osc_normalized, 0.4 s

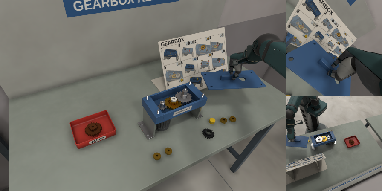R 321 -614 197, -10 -6 -99, 51 -86 0, 3, tips 15 33 124, 16 57 125, 6 45 62. Base. Camera 369 170 699, 32 -65 -69, -88 -47 3

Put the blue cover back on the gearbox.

[0.264, 0.299, 0.251, 0.002, 0.002, 0.140, 1.00, 0.000, 0.000, 0.000, 0.000, 0.000, 0.000, 0.000, 0.000, 0.000, 0.000, 0.000, 0.000]
